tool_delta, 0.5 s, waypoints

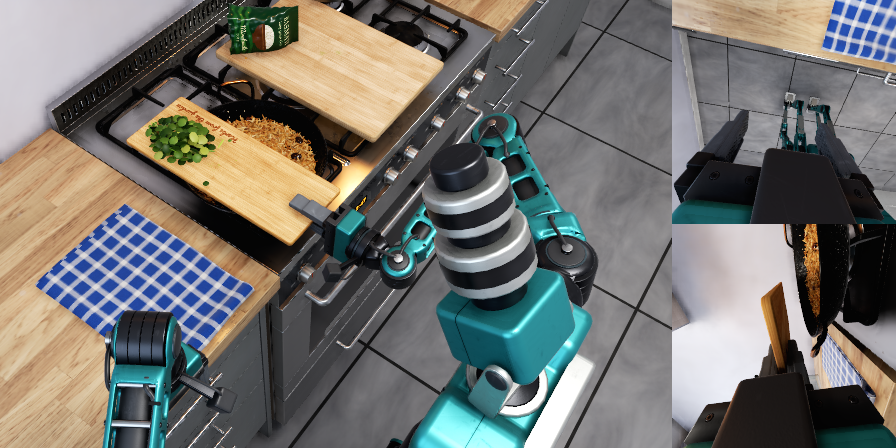R -13 988 752, -82 -1 57, -1 100 1, 13. L -168 908 345, 0 100 0, 57 0 82, 94. Camera 2038, 4 81 59, 100 -5 0

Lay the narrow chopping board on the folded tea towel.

R304522477501500500490 L500500500
